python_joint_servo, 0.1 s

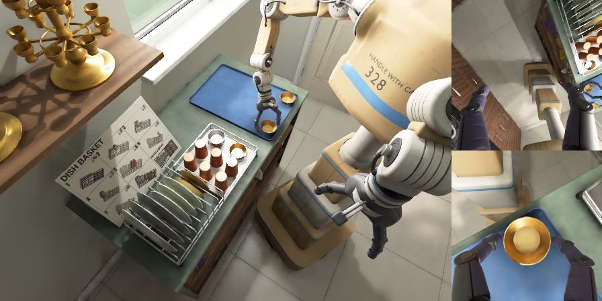R joints 18 69 -83 94 -19 2 104, 164 -349 875, 5 45 -89, 99 -12 0, 88, tips 0 -52 146, 0 52 147. L joints 130 6 -121 70 -82 45 -124, 440 172 1338, 0 0 -100, 0 -100 0, 126, tips 0 75 146, 0 -74 147. Torso joints 733. Base. Camera 728 179 1848, -28 -45 -85, -86 52 1
right.servo_j([0.312, 1.204, -1.452, 1.646, -0.339, 0.041, 1.815])
right.gripper.move(0.088)
right.move_thumb(0.000, -0.052, 0.146)
right.move_index(0.000, 0.052, 0.147)
left.servo_j([2.269, 0.109, -2.104, 1.230, -1.433, 0.792, -2.158])
left.gripper.move(0.126)
left.move_thumb(0.000, 0.075, 0.146)
left.move_index(0.000, -0.074, 0.147)
torso.move(0.733)
base.move(0.000, 0.000, 0.000)

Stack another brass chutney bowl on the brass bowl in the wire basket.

right.servo_j([0.311, 1.203, -1.452, 1.644, -0.339, 0.042, 1.814])
right.gripper.move(0.066)
right.move_thumb(0.000, -0.041, 0.146)
right.move_index(0.000, 0.040, 0.147)
